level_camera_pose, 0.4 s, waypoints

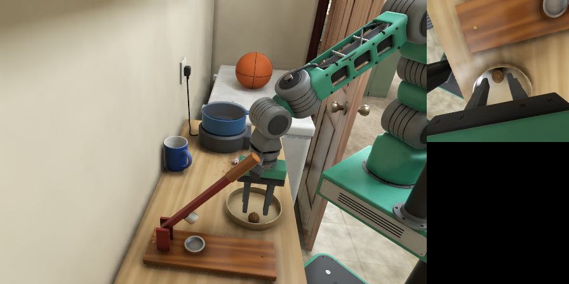R 139 532 580, 1 100 0, -99 1 12, 41. Camera 588, 3 50 86, 100 -6 0
R535633395501600500401501512041

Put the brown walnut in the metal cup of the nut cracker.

R535641395500600500401500512041
